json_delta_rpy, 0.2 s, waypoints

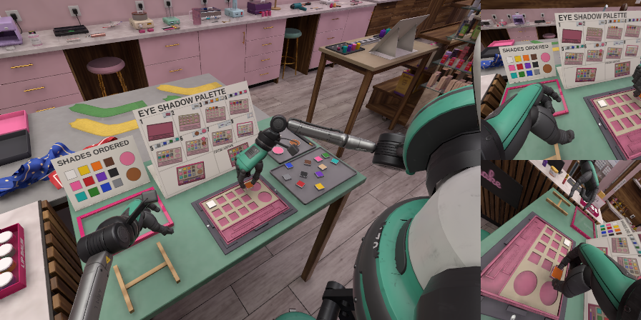R 441 -250 53, -1 0 -100, 47 88 0, 11, tips 15 29 124, 15 65 125, 6 43 67, -10 41 59, -21 41 54. L 539 31 107, -20 -53 -82, -94 35 0, 45, tips 15 -6 124, 15 -87 126, 6 -44 74, -10 -40 66, -22 -39 59. Base. Camera 171 262 658, 39 -65 -66, -85 -53 3

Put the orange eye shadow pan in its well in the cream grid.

{"right": {"position": {"x": 21.0, "y": 24.5, "z": 1.6}, "rotation": {"roll": 0.1, "pitch": -0.7, "yaw": 2.5}, "grip": 0.00, "thumb": {"thumb_x": 1.1, "thumb_y": 5.9, "thumb_z": -1.8}, "index": {"index_x": 1.5, "index_y": -6.8, "index_z": -1.9}, "middle": {"middle_x": -0.1, "middle_y": 0.0, "middle_z": -0.1}, "ring": {"ring_x": 0.0, "ring_y": 0.1, "ring_z": -0.3}, "little": {"little_x": 0.2, "little_y": 0.0, "little_z": 0.1}}, "left": {"position": {"x": -0.2, "y": 0.0, "z": 0.1}, "thumb": {"thumb_x": -0.1, "thumb_y": 0.1, "thumb_z": 0.0}, "index": {"index_x": 0.0, "index_y": -0.3, "index_z": 0.2}, "middle": {"middle_x": 0.0, "middle_y": 0.1, "middle_z": 0.2}, "ring": {"ring_x": 0.0, "ring_y": 0.0, "ring_z": 0.1}, "little": {"little_x": 0.2, "little_y": 0.3, "little_z": -0.4}}}
